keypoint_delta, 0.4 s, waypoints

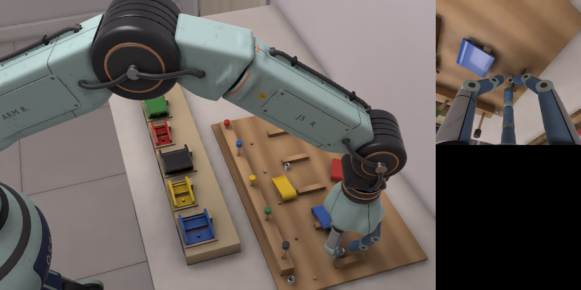R 220 753 476, 0 100 0, 29 0 -96, 19, tips 0 -17 147, 16 9 147, -15 9 147. Base. Camera 794, 0 73 69, 100 0 0

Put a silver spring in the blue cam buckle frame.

R501518500498500505501500496t500499499i499500500m500500500 B500500500
